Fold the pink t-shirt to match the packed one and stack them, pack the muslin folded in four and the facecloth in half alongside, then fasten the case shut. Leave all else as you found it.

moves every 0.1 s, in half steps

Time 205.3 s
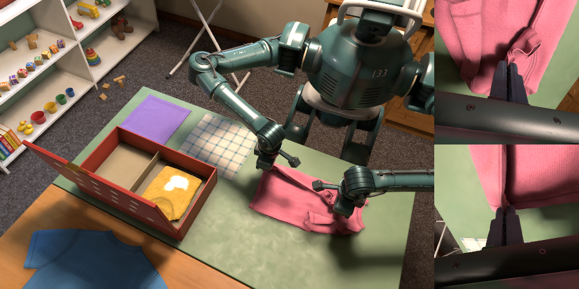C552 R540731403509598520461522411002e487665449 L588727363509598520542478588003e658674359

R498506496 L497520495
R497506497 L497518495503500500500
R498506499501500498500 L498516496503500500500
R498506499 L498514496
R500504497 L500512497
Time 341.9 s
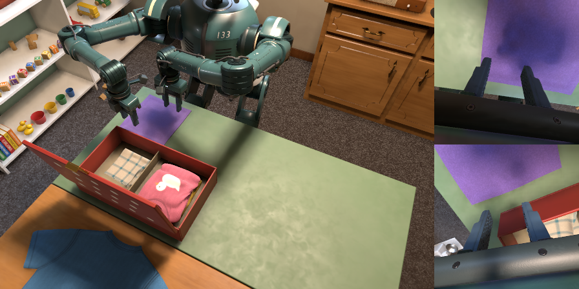C552 R423715440502600503580501440045e374671495 L455725465496599491413501549045e510650422

R509518505501490498500 L472514529499498502500
R512520504501492498500 L477512522
R512520504503492500500 L482512519499500502500
R509520505503492500500 L485510516497500503500
R507520503501492498500 L487508513
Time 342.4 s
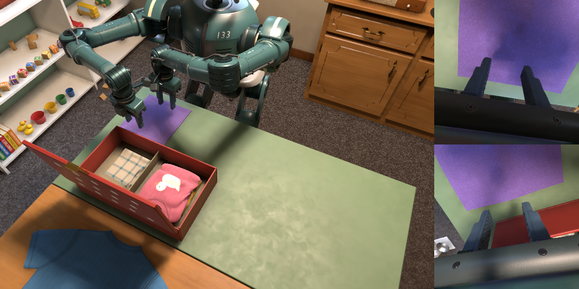C552 R426720441502600505585501447045e375674494 L449728471495599489412501548045e502652427

R507520503501492498500 L490508510
R507520503501492498500 L494508508
R506520502 L494506508498500499500
R504520501500498500500 L493504505
R504518501500498500500 L495504503499500502500
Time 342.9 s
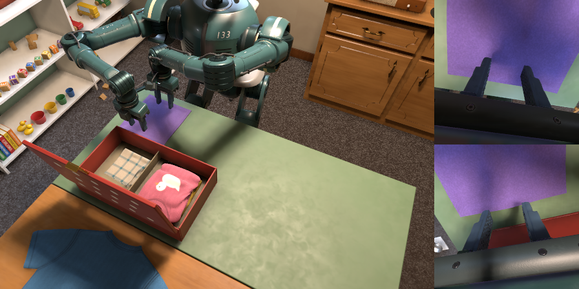C552 R427726442503600506588501452045e375676494 L447730474495599488412501548045e499653429

R503518503 L496504505499500502500
R503518503 L498504506
R502518501 L497504503
R503516500 L497504500
R502516501 L497504503
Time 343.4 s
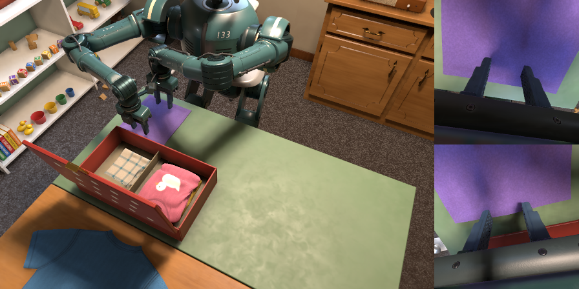C552 R428730442503600506588501452045e375679494 L446731474495599488412501548045e498653430

hold
hold
hold
R499506502 L500506500
R499514504 L499512502
